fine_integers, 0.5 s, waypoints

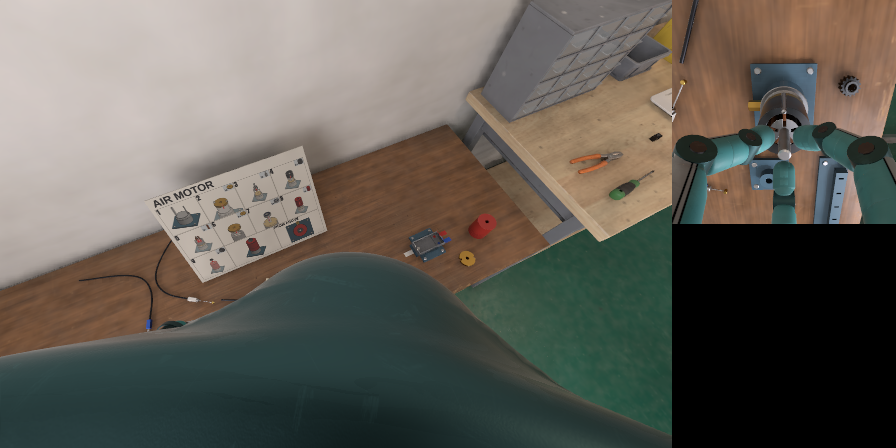R 75 348 117, 0 0 -100, -100 -5 0, 22, tips 0 -18 152, 15 9 152, -20 12 152. Base. Camera 91 9 868, 44 6 -90, 14 -99 0
7475,34803,11654,22705,-21690,-1,2240,0,-1760,15239,1497,865,15227,-2045,1181,15228,0,0,0

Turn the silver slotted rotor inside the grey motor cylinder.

7466,34814,11654,22686,-21712,-1,910,0,-1060,15239,997,564,15227,-1399,796,15378,2,-1,1
